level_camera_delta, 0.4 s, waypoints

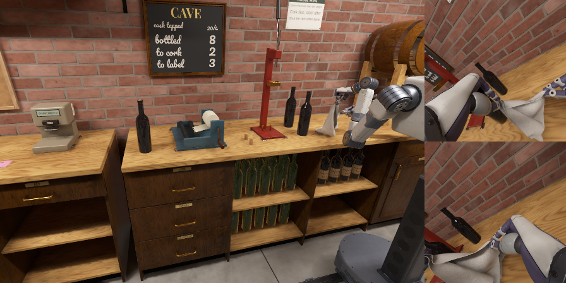R 906 427 1540, -95 31 6, 5 -3 100, 0, tips 15 42 126, 16 54 126, 7 45 62, -10 43 56, -22 42 51. L 810 340 1467, -18 93 31, 48 36 -80, 0, tips 14 -38 125, 17 -51 126, 6 -45 63, -10 -43 56, -22 -42 51. Base. Camera 1480, 0 39 92, 100 -1 0

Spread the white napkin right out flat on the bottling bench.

R521506469501485484501t502516495i503483494m500500501r500500500l500500500 L497529471498507499500t502485495i502512496m500500500r500500500l500500500
